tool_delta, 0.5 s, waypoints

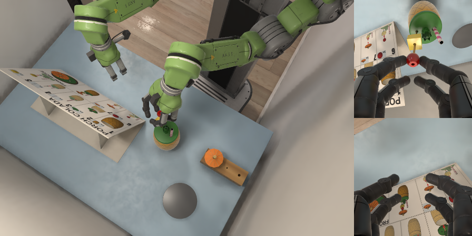R -203 841 434, 1 100 0, 60 -1 -80, 40, tips 18 -28 147, 18 28 147, -18 28 147, -18 -28 147. L -50 781 246, -30 93 -22, 57 0 -82, 16, tips 18 15 147, 18 -16 146, -18 -12 145, -18 10 145. Base. Camera 1040, 2 96 29, 100 -2 0

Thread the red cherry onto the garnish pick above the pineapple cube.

R500500500500500500501t500500499i500500500m500500500r500500500 L501501503500500500485t500497499i500504499m500500500r500501500 B500500500
